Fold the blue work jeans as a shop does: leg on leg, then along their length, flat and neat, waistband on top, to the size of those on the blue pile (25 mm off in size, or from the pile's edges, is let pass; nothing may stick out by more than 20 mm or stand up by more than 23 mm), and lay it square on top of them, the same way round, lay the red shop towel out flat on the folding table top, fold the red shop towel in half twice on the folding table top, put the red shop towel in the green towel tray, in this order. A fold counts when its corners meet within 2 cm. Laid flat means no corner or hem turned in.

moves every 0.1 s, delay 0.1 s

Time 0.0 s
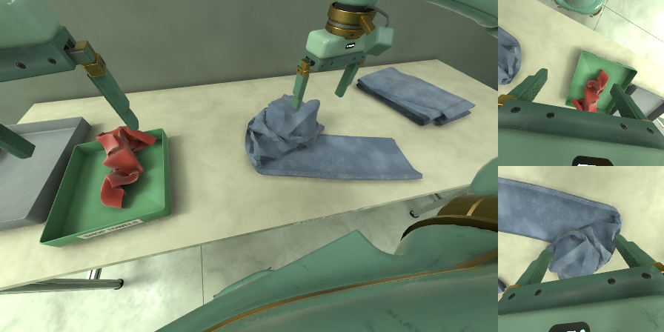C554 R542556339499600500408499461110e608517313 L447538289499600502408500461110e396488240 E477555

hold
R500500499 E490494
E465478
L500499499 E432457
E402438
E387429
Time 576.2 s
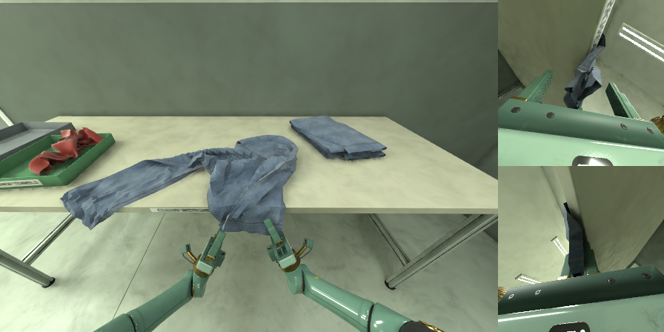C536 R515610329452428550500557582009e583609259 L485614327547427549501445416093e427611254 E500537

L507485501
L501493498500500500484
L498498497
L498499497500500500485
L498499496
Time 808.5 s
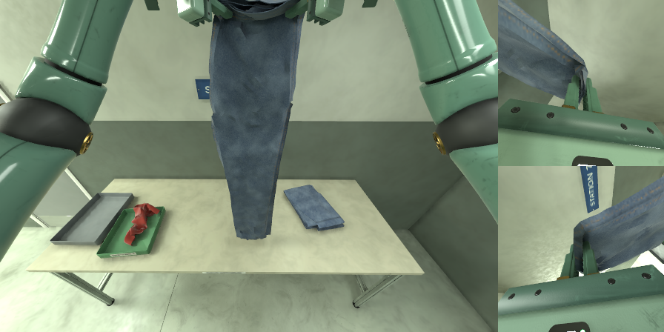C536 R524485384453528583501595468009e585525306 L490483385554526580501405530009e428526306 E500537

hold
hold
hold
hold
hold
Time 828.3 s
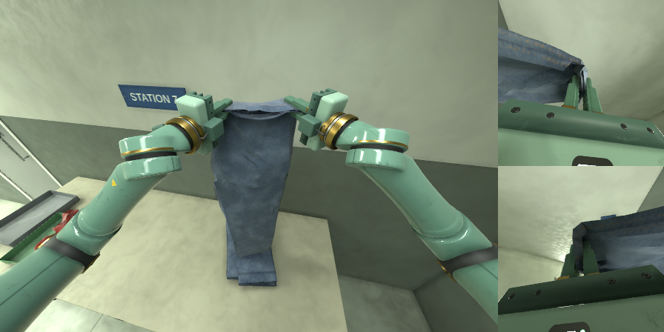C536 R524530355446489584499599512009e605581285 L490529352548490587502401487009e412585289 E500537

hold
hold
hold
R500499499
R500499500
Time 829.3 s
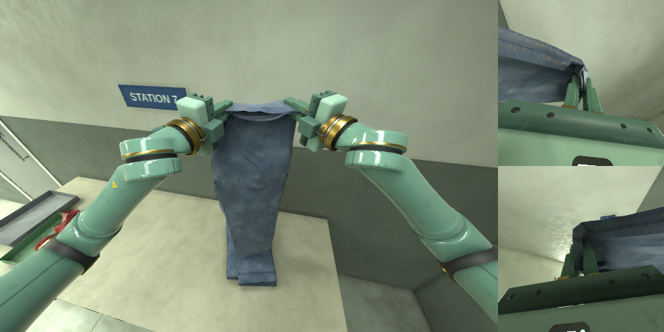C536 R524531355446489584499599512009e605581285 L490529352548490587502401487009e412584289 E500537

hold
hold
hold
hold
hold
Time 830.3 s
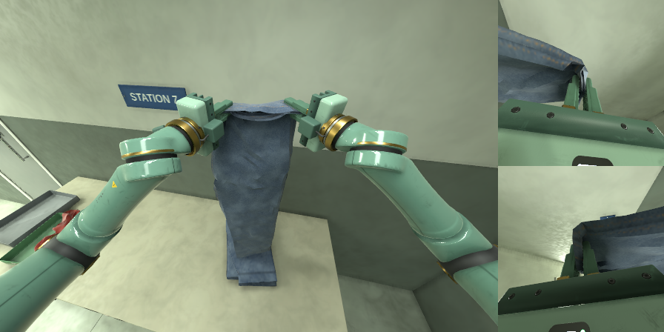C536 R524531355446489584499599512009e605581285 L490529352548490587502401487009e412584289 E500537

hold
hold
hold
hold
hold
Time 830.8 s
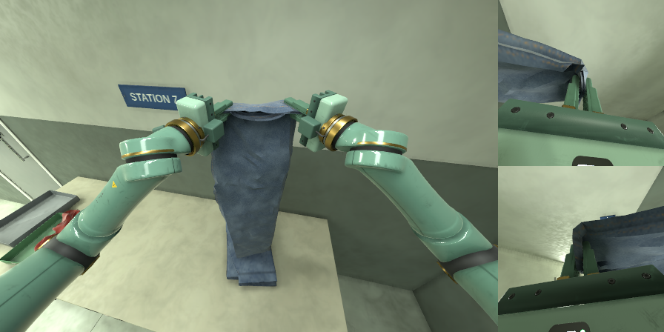C536 R524531355446489584499599512009e605581285 L490529352548490587502401487009e412584289 E500537

hold
hold
hold
hold
hold
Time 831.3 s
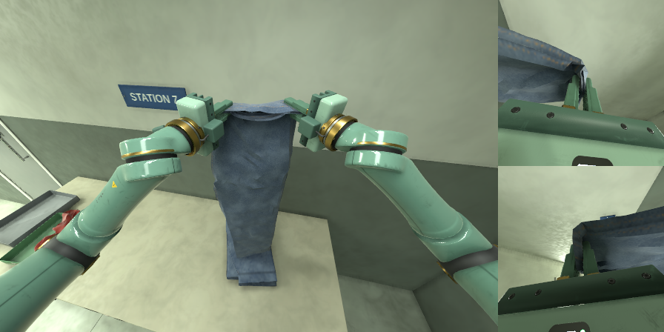C536 R524531355446489584499599512009e605581285 L490529352548490587502401487009e412584289 E500537

hold
hold
hold
hold
hold
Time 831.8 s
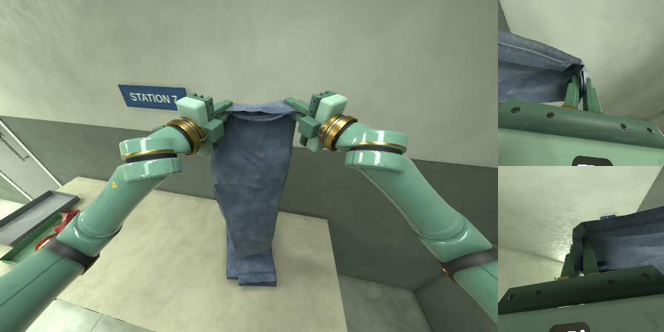C536 R524531355446489584499599512009e605581285 L490529352548490587502401487009e412584289 E500537

hold
hold
hold
hold
hold
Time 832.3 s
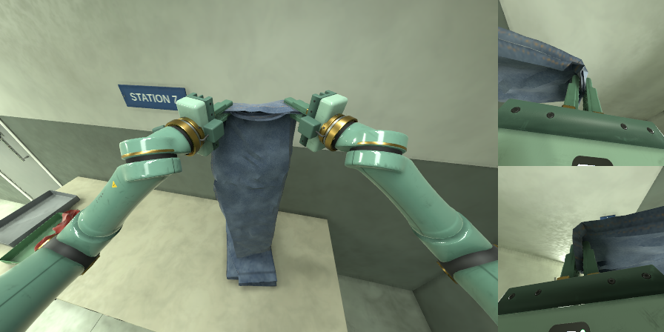C536 R524531355446489584499599512009e605581285 L490529352548490587502401487009e412584289 E500537

hold
hold
hold
hold
hold
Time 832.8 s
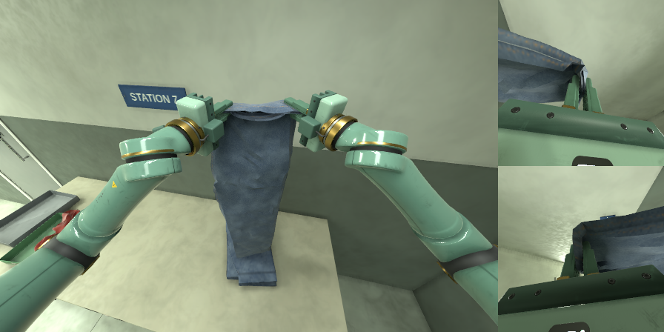C536 R524531355446489584499599512009e605581285 L490529352548490587502401487009e412584289 E500537

hold
hold
R498493497500501500500 L498494499500501500500
R497488496500502500500 L497488498500502500500
R496486495500503500500 L496485498501502500500
R496487495501503500500 L495486498501502499500
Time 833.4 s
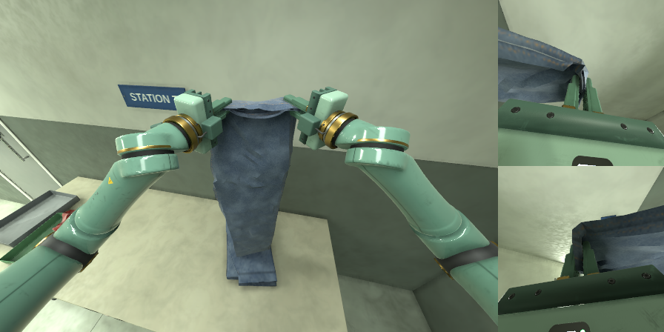C536 R523528354448490585499599511009e603579288 L490526352550490586502401488009e411582290 E500537

R496487494501503500500 L496486498501503499500
R497487493500503500500 L498486498501503500500
R498487493500503500500 L499486497501503500500
R498487493500503500500 L498487496
R498488493500503500500 L498488496500502500500
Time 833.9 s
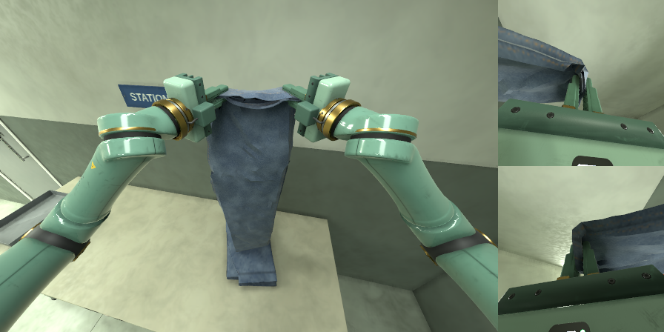C536 R522521352452490587500599511009e599576293 L488519351554489584501401487009e408576292 E500537

R498489492501503499500 L498488495500503500500
R498489491 L498488495501503500500
R498489491500502500500 L499487495501503500500
R499488491500503501500 L500487494501503500500
R499489490501503500500 L500488492501503500500
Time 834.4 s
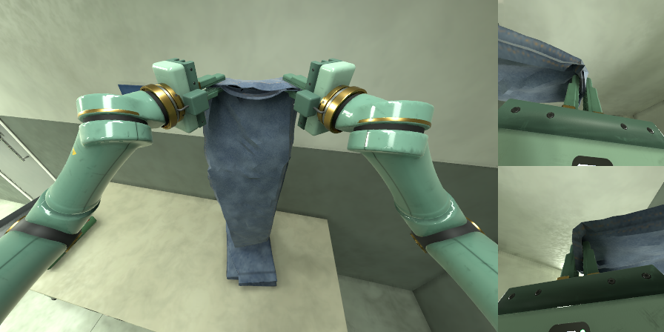C536 R521516348456490589501599511009e595573297 L488514349558490581500401487009e405571293 E500537

R499488489501503500500 L500488491500503500500
R499489489500503500500 L499488491500503500500
R500489489500503500500 L498488490501502499500
R500490489 L498489490501502499500
R500493492501501500500 L500492493501502500500
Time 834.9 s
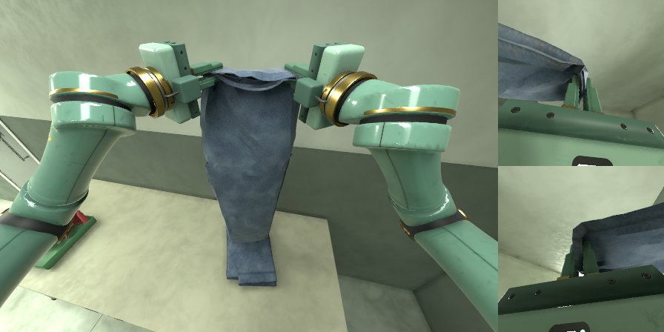C536 R521511343461490592502599511009e590569300 L487508345561489578499401487009e403566294 E500537

hold
hold
L500500499
R500503499500500500500 L500503498
R500508498500499500500 L500508498500499500500
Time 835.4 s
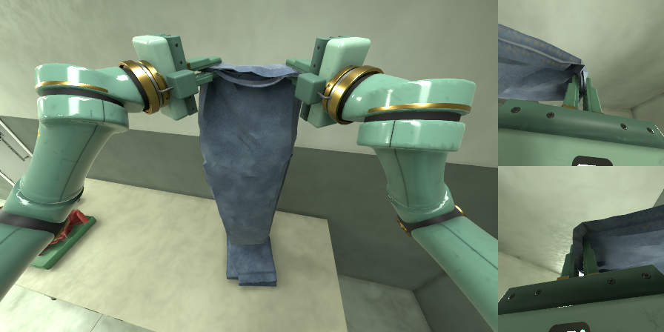C536 R521510342461490592502599512009e590569300 L487507344562489577499401487009e402566294 E500537

R500514498 L501512498500498500500
R501518500500498500500 L501515498501498500500e505518495
R501521501500498500500 L501519497501498499500
R500523501501498500500 L501523497501498499500
R499524501501497500500 L501526497500497500500
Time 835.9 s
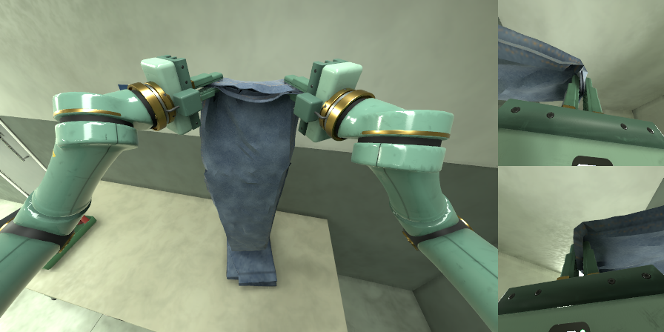C536 R521519342459490591501599511009e595577295 L487516344560489579499401487009e404575290 E500537

R499525501500497500500 L500527497500497500500
R501525500500497500500 L500526498501497500500
R502525500500497500500 L500525499501497500500
R501523500 L501522499
R501520500501498500500 L501519498500498500500
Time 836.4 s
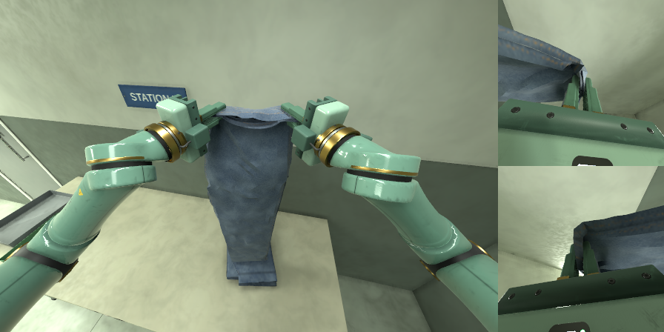C536 R521533343454491588501599511009e601585285 L488530343556489582500401487009e405586283 E500537

R500516500 L500515498
R500512500500499500500 L500510498501499500500
R500507500 L500505498501499500500
hold
hold
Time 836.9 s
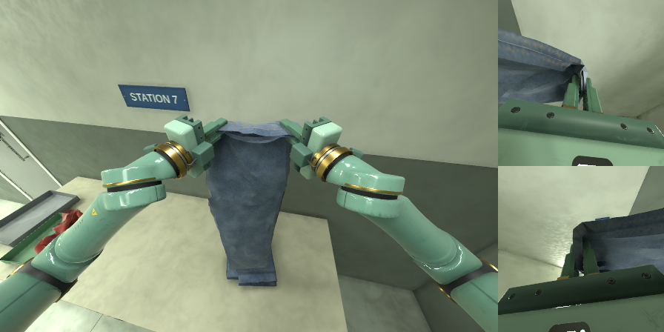C536 R521540344453490587500599511009e604588281 L488537343554490584501401487009e405590280 E500537

hold
hold
hold
hold
hold
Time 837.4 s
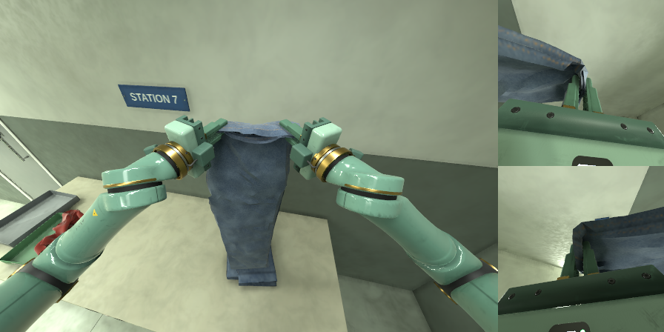C536 R521540344453490588500599511009e604588281 L488537343554490584501401487009e405590280 E500537

hold
hold
hold
hold
hold
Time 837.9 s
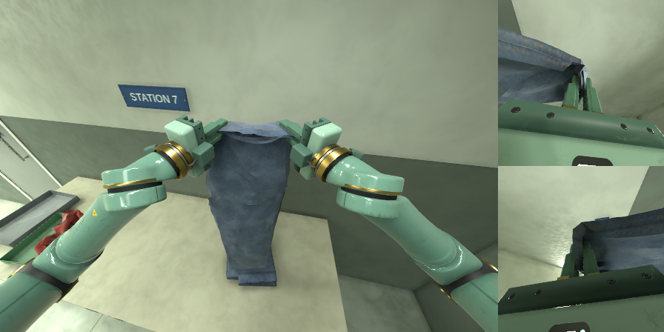C536 R521540344453490588500599511009e604588281 L488537343554490584501401487009e405590280 E500537

hold
hold
hold
hold
hold
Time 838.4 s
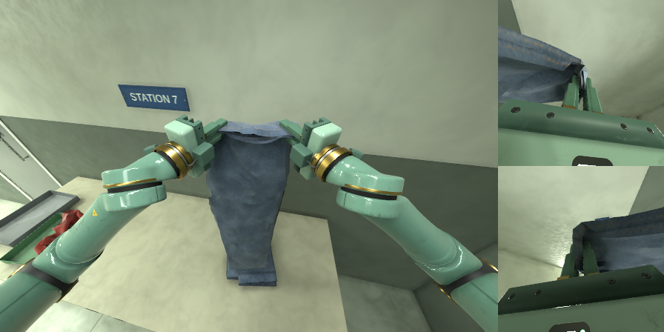C536 R521540344453490588500599511009e604588281 L488537343554490584501401487009e405590280 E500537

hold
hold
hold
hold
hold
L500498499
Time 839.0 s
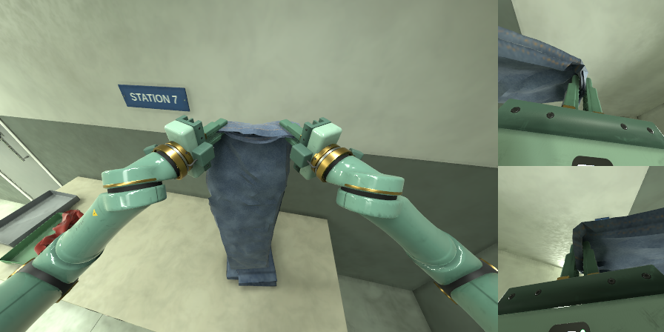C536 R521540344453490588500599511009e604588281 L488537343554490584501401487009e405590280 E500537

Re498503500
hold
Re498502503 Le502503502
R500498499e499502505 Le502504504
Re499503506 L500498499e502504505
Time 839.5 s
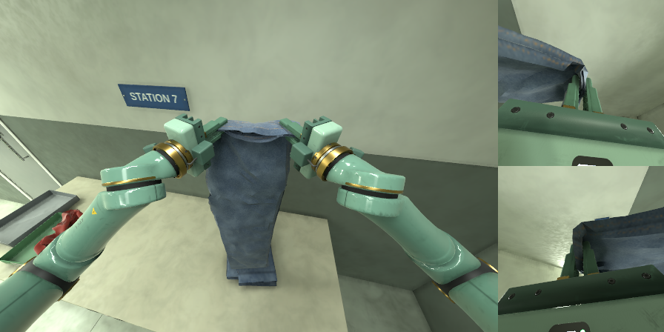C536 R521538344453490588500599511009e603587282 L488535343554490584501401487009e406590281 E500537

Re498503506 Le502503506
R500498499e498504507 Le501503507
Re498504507 Le501504507
Re498504508 Le502504508
Re498504509 Le502504509
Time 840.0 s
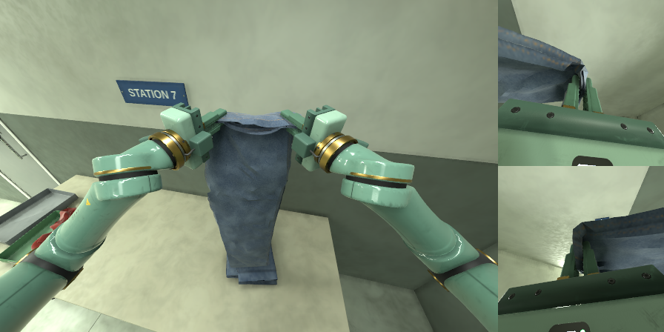C536 R521533343453490587500599511009e602584285 L488530343554490584501401487009e407586285 E500537

Re497505510 Le503505509
Re497505510 Le503505510
Re497505510 Le503505510
R500498499e497505511 L500498499e503504511
Re497505511 Le503504511
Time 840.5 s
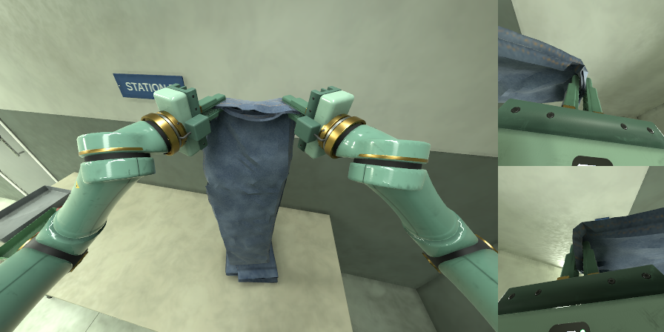C536 R521524343453490588500599511009e600578291 L488521343554490584501401487009e408580290 E500537

Re496505511 Le504504511
Re496505511 Le504504511
Re496504511 Le504504511
Re496504511 Le504504511
Re496504511 Le504504510
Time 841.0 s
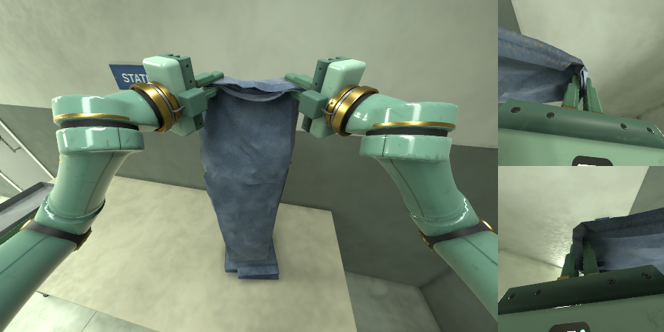C536 R521514343453491588501599511009e598570296 L488511343554490584501401487009e410572295 E500537

Re496504510 Le504504510
Re496503509 Le504503509
Re496503508 Le503503508
Re496503508 Le503503508
Re496503508 Le504503508
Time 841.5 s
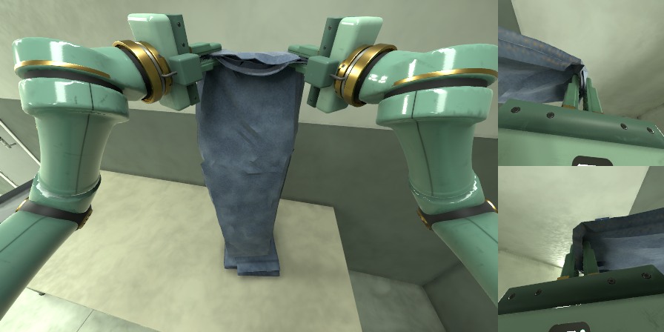C536 R521503343453490588501599511009e596561301 L488500342554490584501401487009e412562300 E500537

Re496503508 Le504503508
Re495503507 Le504503507
Re496503506 Le504503506
Re496503506 Le504503506
Re496503506 Le504503506
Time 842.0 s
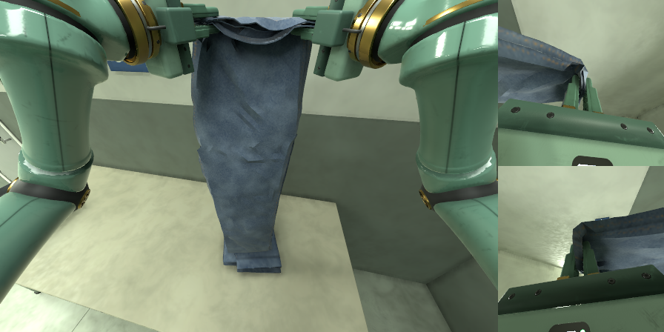C536 R521491342453490588500599511009e594551303 L488488342554490584501401487009e414552303 E500537

Re495503506 Le505503505
Re495503505 Le505503505
Re495504505 Le504503504
Re495504504 Le504503504
Re496503504 L500498498e505503504
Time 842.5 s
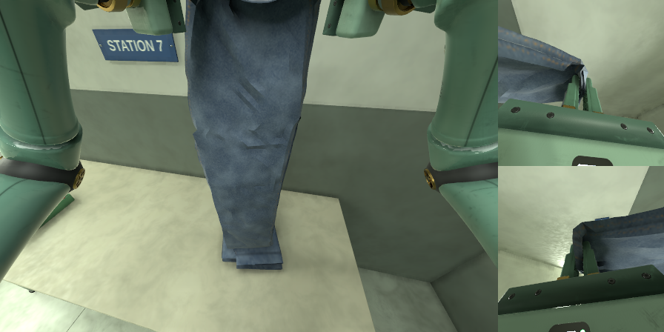C536 R521479341453491588501599511009e591541305 L488476340554490584501401487009e416542304 E500537

Re495503503 Le505504504
Re495504503 Le504503503
R500499499501500500500e495504503 Le504503503
Re495504503 Le505504503
Re494504502 Le505505503
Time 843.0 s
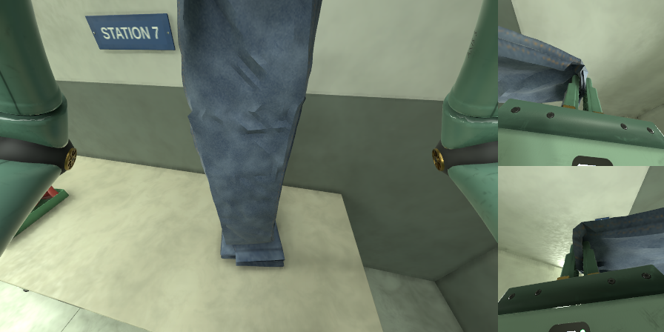C536 R521468339452490587501599511009e589531305 L488465339554490584501401487009e419532304 E500537

R500499498e496503502 L500499498e505504501
Re495503502 Le504504501
Re495504502 Le504504501
Re495503501 Le505504501
Re495504501 Le506505501
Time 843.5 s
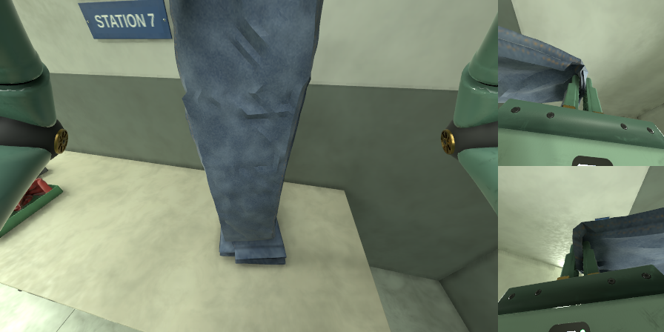C536 R521458337452490587501599511009e586523303 L488455336554490584501401487009e421523303 E500537

Re495504501 L500499499e505504501
Re496503501 Le503503500
R500499498e497503501 Le503503500
Re497504501 L500500498e503504501
Re497502500 Le503503501
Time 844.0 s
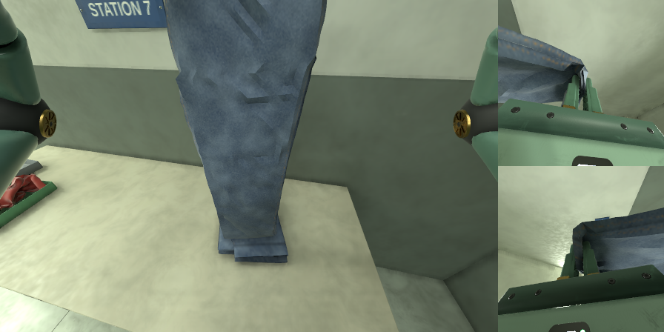C536 R521451335452490587501599511009e584517302 L488448334554490584501401487009e423517301 E500537

Re498502500 Le502503500
R500500499
R500500499
Re498502501 Le501502501
Re498502501 L500500499e501503501
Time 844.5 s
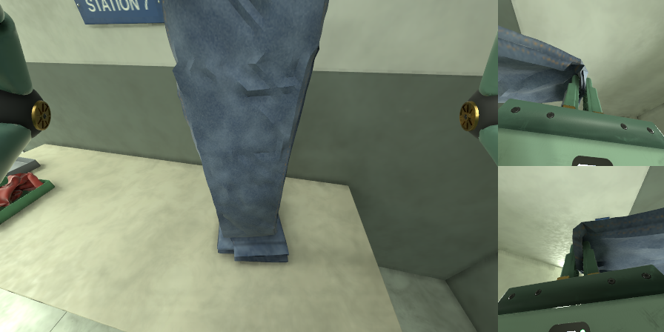C536 R521448334453490587501599512009e583515301 L488445334554490584501401487009e424515300 E500537

hold
hold
hold
hold
hold
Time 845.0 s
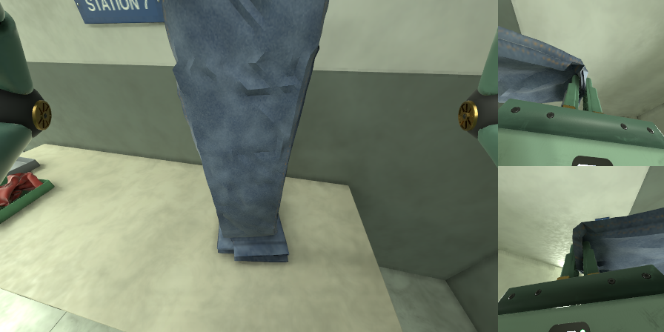C536 R521448334453490587501599512009e583515301 L488445334554490584501401487009e424515300 E500537

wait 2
R500500498 L500499498
R502502493500499500500 L500501492501499499500
R503505487500498500500 L500503487501498500500
R503506485500498500500 L502505484500498500500
R503507486500498500500 L503506483500498500500
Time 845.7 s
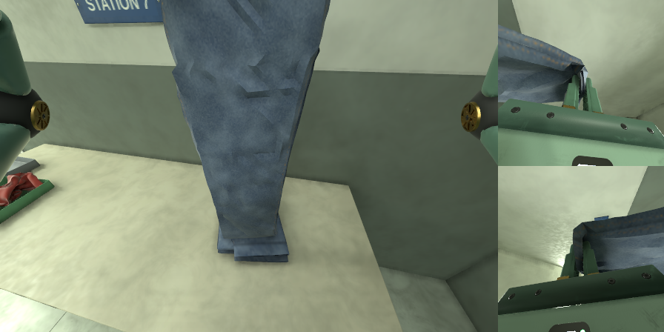C536 R522449331451490587500599511009e585515301 L488446330552489585501401487009e423514300 E500537

R502507486500497500500 L502506483501498500500
R502508486500497500500 L501506484501498500500
R502508486500498500500 L501506484500498500500
R502507486500498500500 L502507484500498500500
R502507485 L503508483500498500500
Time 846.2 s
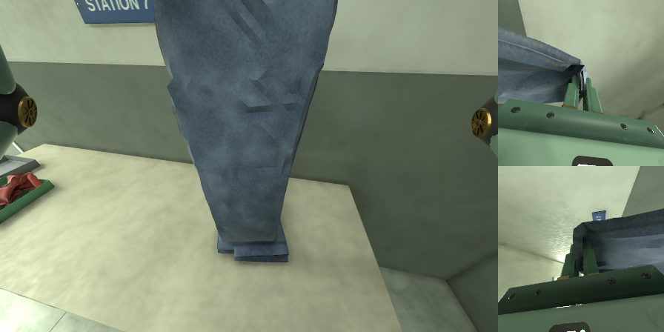C536 R523454324447490584500599511009e590518300 L489450322549489586501401487009e421512298 E500537

R502508484 L503509483
R501508482 L503509482
R501508482e506500497 L502508482e498498498
R501507483 L501508483
R502507487 L501509485
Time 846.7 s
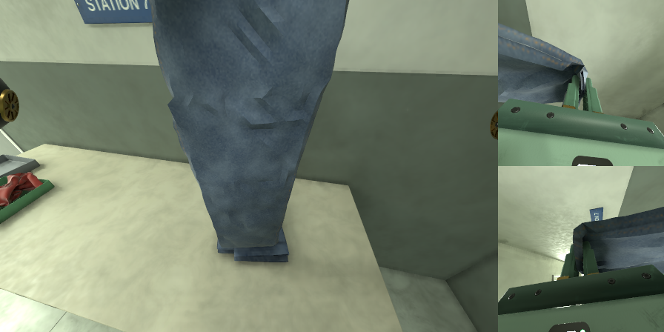C536 R524458316447490584499599511009e594517298 L491454313548489587501401487009e420509297 E500537

R502509491 L500511490
R500512494 L500512495
R500508498 L500508499
R500502500
hold
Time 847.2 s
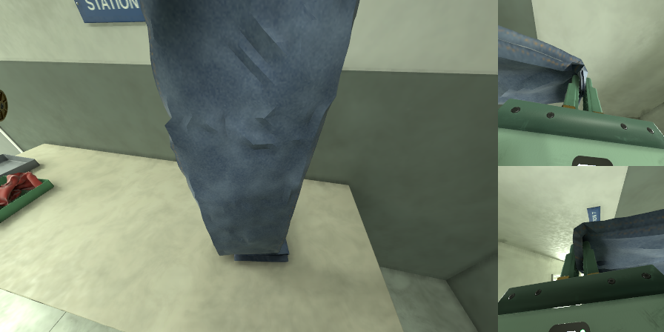C536 R525462312447490584500599511009e596518297 L491459310548489587501401487009e418510296 E500537

hold
hold
hold
hold
hold
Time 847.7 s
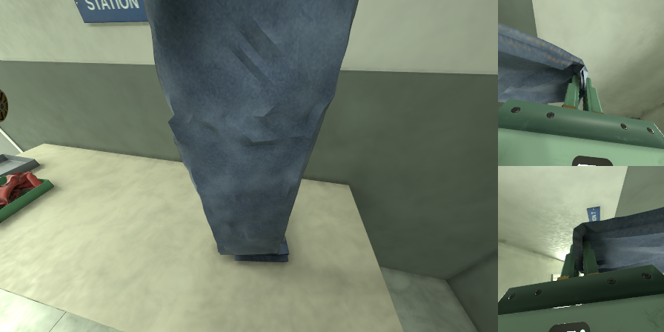C536 R525462312447491584500599511009e596518297 L491459310548490587502401487009e418510296 E500537

hold
hold
hold
hold
hold
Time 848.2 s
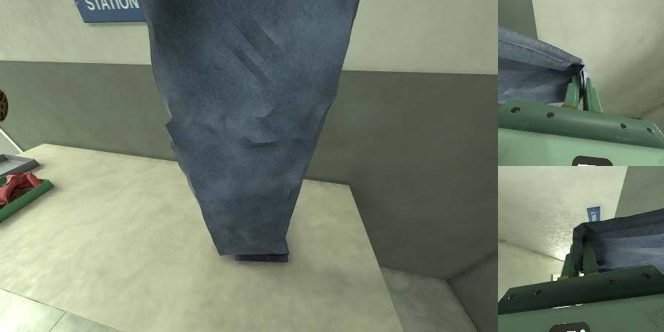C536 R525462312447491584500599511009e596518297 L491459310548490587502401487009e418510296 E500537

hold
hold
hold
hold
hold
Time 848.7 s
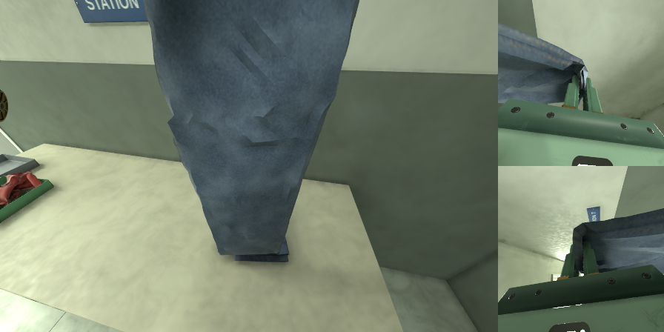C536 R525462312447491584500599511009e596518297 L491459310548490587502401487009e418510296 E500537

hold
hold
hold
hold
hold
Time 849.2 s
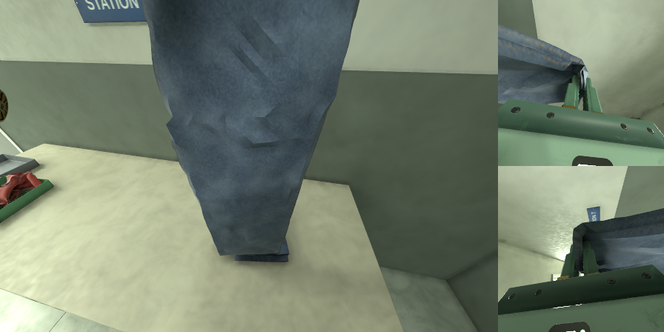C536 R525462312447491584500599511009e596518297 L491459310548490587502401487009e418510296 E500537

hold
hold
hold
hold
hold
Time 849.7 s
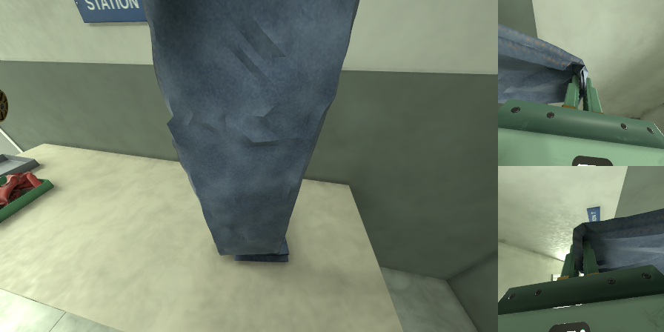C536 R525462312447491584500599511009e596518297 L491459310548490587502401487009e418510296 E500537

hold
hold
hold
hold
hold
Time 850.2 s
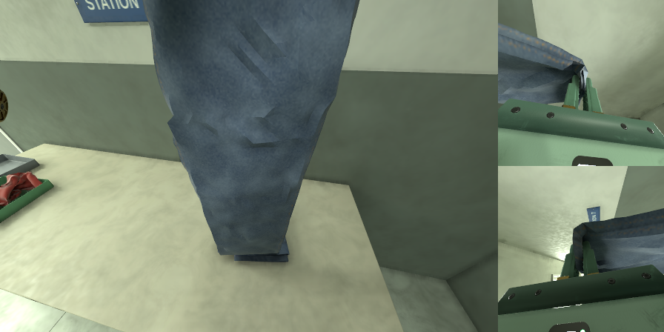C536 R525462312447491584500599511009e596518297 L491459310548490587502401487009e417510296 E500537

hold
hold
hold
hold
hold
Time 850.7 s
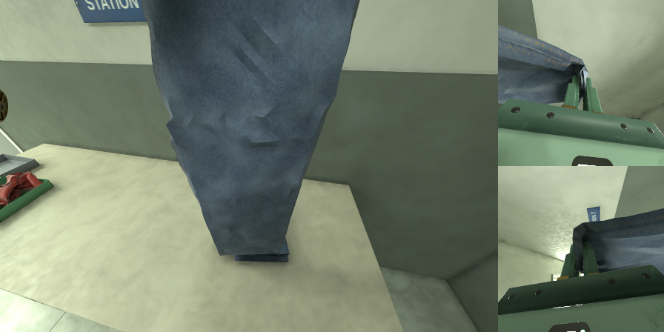C536 R525462312447491584500599511009e596518297 L491459310548490587502401487009e417510296 E500537

hold
hold
hold
hold
hold
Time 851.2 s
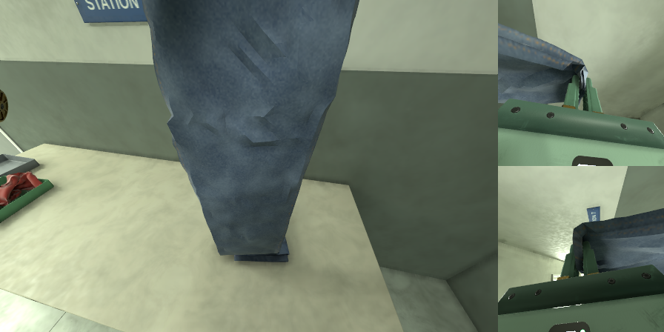C536 R525462312447491584500599511009e596518297 L491459310548490587502401487009e418510296 E500537

hold
hold
hold
hold
hold
hold
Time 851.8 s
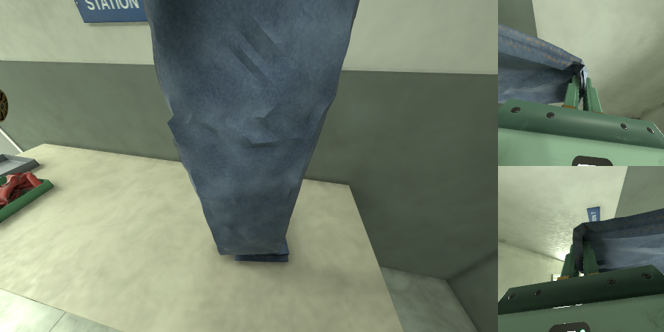C536 R525462312447491584500599511009e596518297 L491459310548490587502401487009e417510296 E500537

hold
hold
hold
hold
hold
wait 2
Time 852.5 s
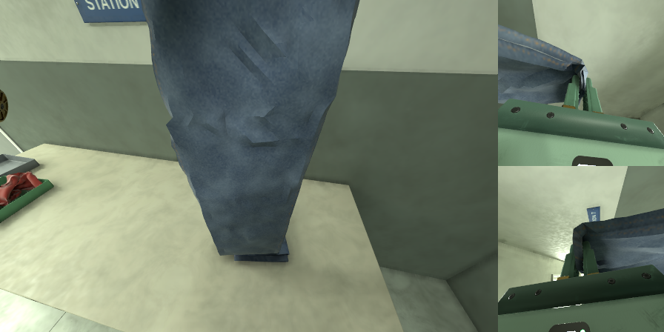C536 R525462312447491584500599511009e596518297 L491459310548490587502401487009e417510296 E500537

hold
hold
hold
hold
hold
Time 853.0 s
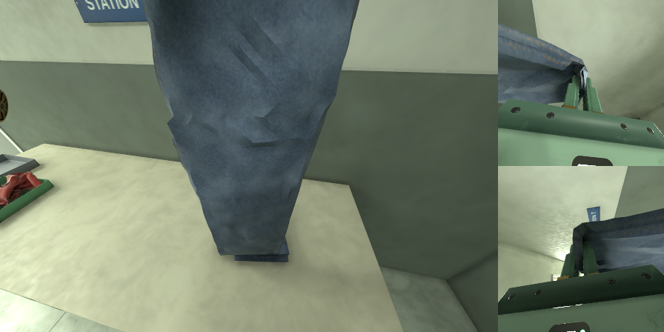C536 R525462312447491584500599511009e596518297 L491459310548490587502401487009e417510296 E500537

R499503506 L500503507
R499507514 L500507515
R499510518 L500509519
R499510518 L499509518
R499510516e495521507 L499508516e502521508
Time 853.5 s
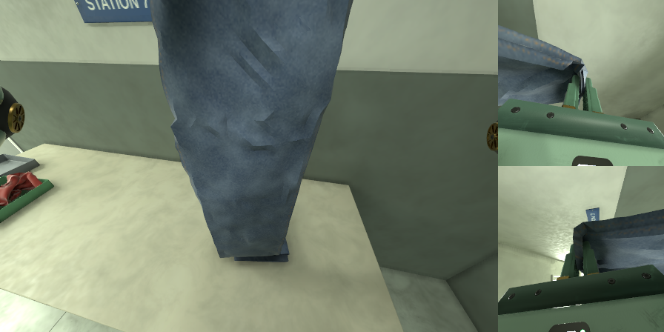C536 R524465318447491584500599511009e595524299 L491463316548490587502401487009e418517299 E500537

R499509516 L498508515
R499510517 L498510516
R499511517 L499511516
R499512516 L499511514
R499512515 L499511514
